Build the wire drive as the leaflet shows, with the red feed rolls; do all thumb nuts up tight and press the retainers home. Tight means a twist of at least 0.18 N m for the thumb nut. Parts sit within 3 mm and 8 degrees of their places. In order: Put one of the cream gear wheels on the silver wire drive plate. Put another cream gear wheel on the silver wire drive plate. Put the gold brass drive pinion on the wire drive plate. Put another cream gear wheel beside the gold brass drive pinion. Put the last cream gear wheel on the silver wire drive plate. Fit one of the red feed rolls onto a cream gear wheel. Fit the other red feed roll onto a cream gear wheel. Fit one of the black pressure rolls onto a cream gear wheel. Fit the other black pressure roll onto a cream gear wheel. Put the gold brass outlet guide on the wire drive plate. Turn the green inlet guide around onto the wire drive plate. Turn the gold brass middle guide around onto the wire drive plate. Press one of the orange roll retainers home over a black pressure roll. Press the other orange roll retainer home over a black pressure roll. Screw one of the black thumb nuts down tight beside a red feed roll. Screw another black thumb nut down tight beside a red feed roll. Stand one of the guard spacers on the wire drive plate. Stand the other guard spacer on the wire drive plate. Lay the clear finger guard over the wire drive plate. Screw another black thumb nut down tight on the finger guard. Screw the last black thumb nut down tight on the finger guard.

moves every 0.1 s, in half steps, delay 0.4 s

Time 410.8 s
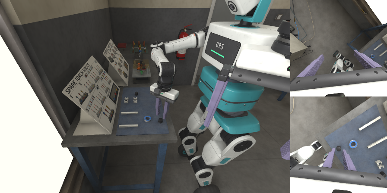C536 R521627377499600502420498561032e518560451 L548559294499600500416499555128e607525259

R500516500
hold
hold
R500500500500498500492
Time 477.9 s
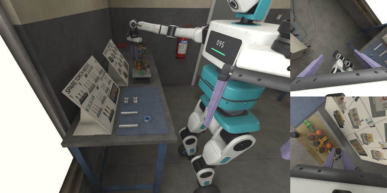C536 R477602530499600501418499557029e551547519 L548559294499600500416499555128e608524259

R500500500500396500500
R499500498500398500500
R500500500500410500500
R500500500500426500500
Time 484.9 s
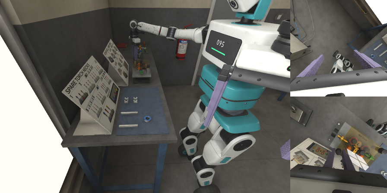C536 R477603530500600499553499415029e551549519 L548559294499600500416499555128e608524259

R500502500500396500500
R501500502500396500500
R501500502501396502500
R500500500501396502500
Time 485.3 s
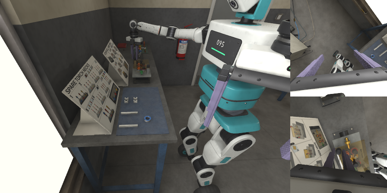C536 R477603530501600499595499470029e550549519 L548559294499600500416499555128e608524259

R500500500500396500500
R499498498500396500500
R499500498500396500500
R500500500500396500500
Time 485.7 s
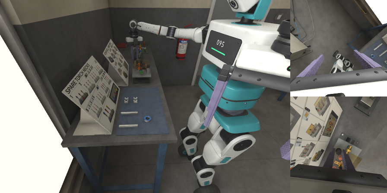C536 R477603530501600500589499546029e551548519 L548559294499600500416499555128e608524259

R500500500500396500500
R500500500500396500500
R500500500500396500500
R498500501500396500500
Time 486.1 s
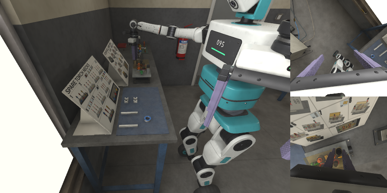C536 R477603530500600501530499595029e551547519 L548559294499600500416499555128e608524259

R498500501500396500500
R500500500500396500500
R500500500500396500500
R500500500500394500500
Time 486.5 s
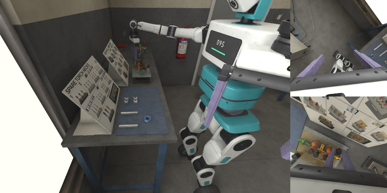C536 R477603530499600501454499589029e551547519 L548559294499600500416499555128e608524259

R500500500500394500500
R500500500502396499500
R500500500502396499500
R500500500500398500500
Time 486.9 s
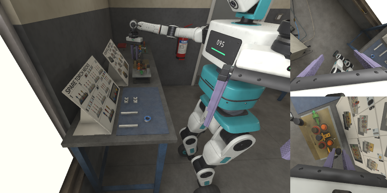C536 R477603530498600501405498531029e551546520 L548559294499600500416499555128e608524259

R501500502500412500500
R502498499500426500500
R499498498500444500500
R500500500500462500500
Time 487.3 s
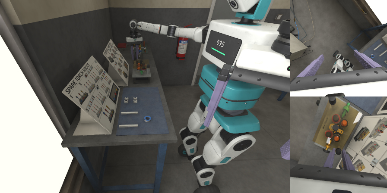C536 R477603530499600500411499454029e551546519 L548559294499600500416499555128e608524259

R500502500500482500500
hold
hold
R500500500500500500492
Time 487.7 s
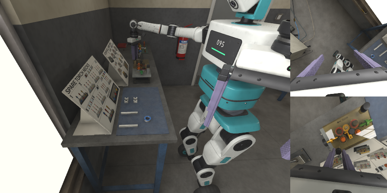C536 R477602530499600499450499413029e551546520 L548559294499600500416499555128e608524259

hold
hold
hold
R500500500500500500492
hold
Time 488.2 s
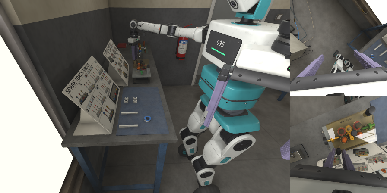C536 R477603530499600499458499409029e551546520 L548559294499600500416499555128e608524259

hold
hold
R500502500500516500500
R500502500500534500500
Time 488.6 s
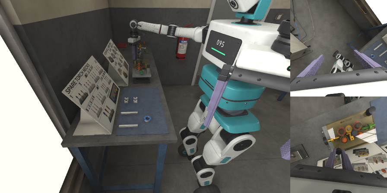C536 R477603530499600499458499409022e551546520 L548559294499600500416499555128e608524259

R500502500500554500500
R499502498499572498500
R499502498499588498500
R499504498500598500500
R499504498500602500500
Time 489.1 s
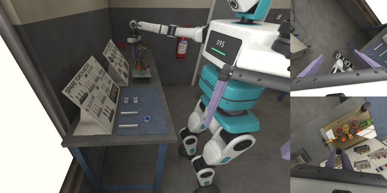C536 R477603530499600499443499418022e551546520 L548559294499600500416499555128e608524259

R499502498500604500500
R499502498500604500500
R500502500500604500500e501496502
R499502498500604500500
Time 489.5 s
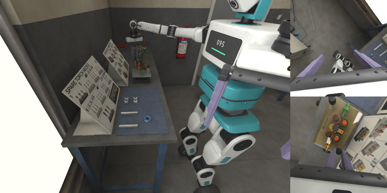C536 R477603530499600500404499472022e551546519 L548559294499600500417499555128e608524259

R499502498500604500500
R499502498500604500500
R499502498500604500500
R497502500500604500500
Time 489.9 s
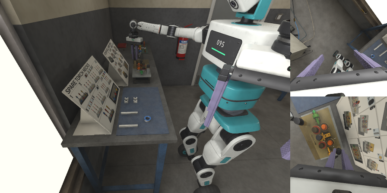C536 R477603530499600501412499548022e551546520 L548559294499600500416499555128e608524259

R497502500500604500500
R498502501500604500500
R498502501501606502500
R498502501501606502500
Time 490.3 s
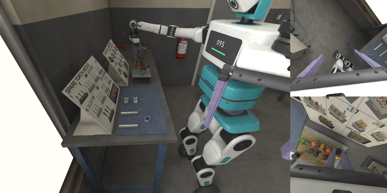C536 R477603530500600501472499596022e551547519 L548559294499600500416499555128e608524259

R498502501500604500500
R498502501500604500500
R498502501500604500500
R500502500500604500500
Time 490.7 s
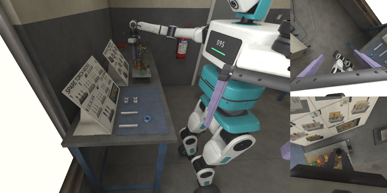C536 R477603530501600501549499587022e550547519 L548559294499600500416499555128e608524259

R500502500500604500500
R498502501500604500500
R498502501500604500500
R498502501500606500500
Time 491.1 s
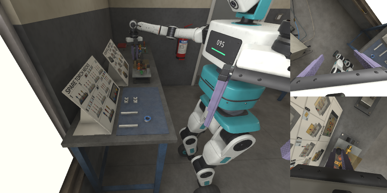C536 R477603530502600500596499528022e550548519 L548559294499600500416499555128e608524259

R498502501500602500500
R500502500500590500500
R500500500500574500500
R500500500500556500500
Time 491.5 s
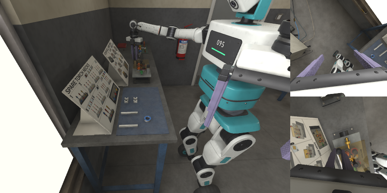C536 R477603530501600499588499452022e550549519 L548559294499600500416499555128e608524259

R500500500500538500500
R500500500500520500500
hold
hold
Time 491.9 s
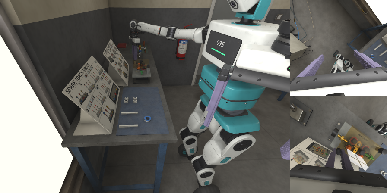C536 R477603530500600498543499410022e550549519 L548559294499600500416499555128e608524259

hold
R500500500500500500514
R500500500500500500507
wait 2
R500500500500496500500
R500500500500484500500
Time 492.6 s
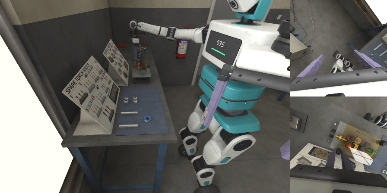C536 R477603530500600498530499405022e550550519 L548559294499600500416499555128e608524259

R500500500500468500500
R500500500500446500500
R500500500500428500500
R500500500500412500500
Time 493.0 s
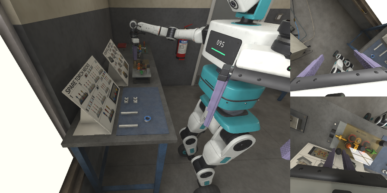C536 R477603530500600498531499405029e550550519 L548559294499600500416499555128e608524259

R500500500500402500500
R500500500500398500500
R500500500501396502500
R501500502501396502500
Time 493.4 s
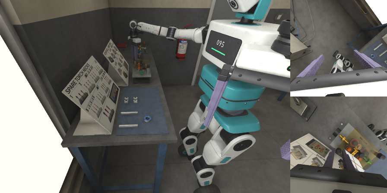C536 R477603530501600499565499424029e550549519 L548559294499600500416499555128e608524259

R501500502500396500500
R500500500500396500500
R499500498500396500500
R498498501500396500500
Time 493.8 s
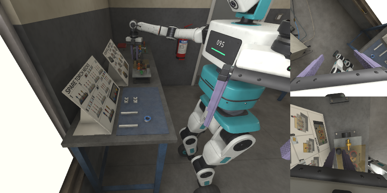C536 R477603530501600499599499489029e550549519 L548559294499600500416499555128e608524259

R498500501500396500500
R500502500500396500500
R500500500500396500500
R501500502500396500500
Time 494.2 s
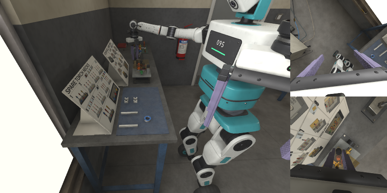C536 R477603530501600501578499562029e551548519 L548559294499600500416499555128e608524259

R501500502500396500500
R500500500500396500500
R500500500500396500500
R500500500500396500500
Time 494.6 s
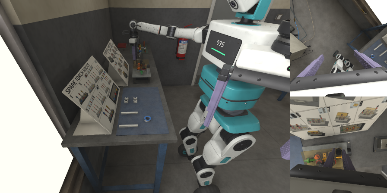C536 R477603530501600501511499599029e550547519 L548559294499600500416499555128e608524259

R502498499500396500500
R499498498500396500500
R500500500500396500500
R500502500500396500500
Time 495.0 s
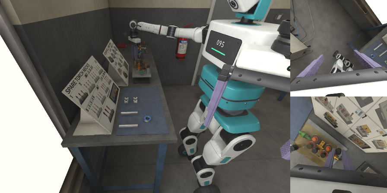C536 R477603530500600501438499578029e551547519 L548559294499600500416499555128e608524259

R500502500500396500500
R500500500499396498500
R500498500499398498500
R499500498500410500500
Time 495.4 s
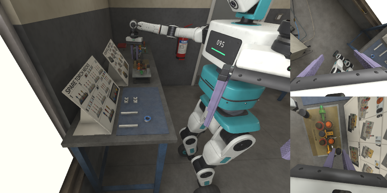C536 R477603530499600501401498511029e551546520 L548559294499600500416499555128e608524259

R500500500501426502500
R501500502500444500500
R500500500500462500500
R499500498500480500500
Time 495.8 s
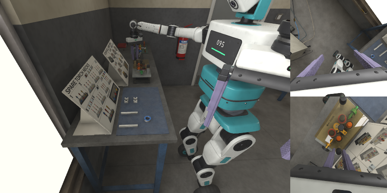C536 R477603530499600499421499438029e551546519 L548559294499600500416499555128e608524259

hold
hold
R500500500500502500492
hold
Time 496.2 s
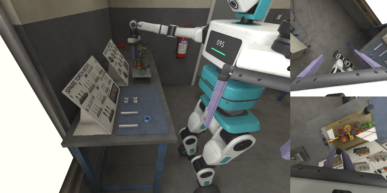C536 R477603530499600499455498411029e551546520 L548559294499600500416499555128e608524259

hold
hold
R500500500500500500492
hold
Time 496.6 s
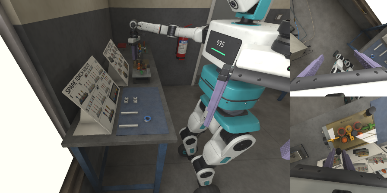C536 R477603530499600499458498409029e551546520 L548559294499600500416499555128e608524259

hold
hold
R500500500500516500500
R500502500500534500500
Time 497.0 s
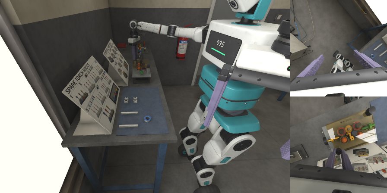C536 R477603530499600499457498410022e551546520 L548559294499600500416499555128e608524259

R500502500500554500500
R500502500500570500500
R500502500500586500500
R500502500500598500500
R500502500500604500500
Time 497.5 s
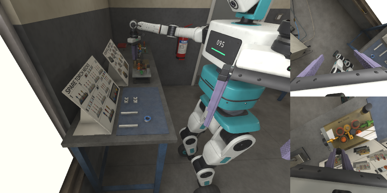C536 R477603530499600499447498415022e551546520 L548559294499600500416499555128e608524259

R500502500500604500500
R500502500500604500500e501496502
R500502500500604500500
R500502500500606500500
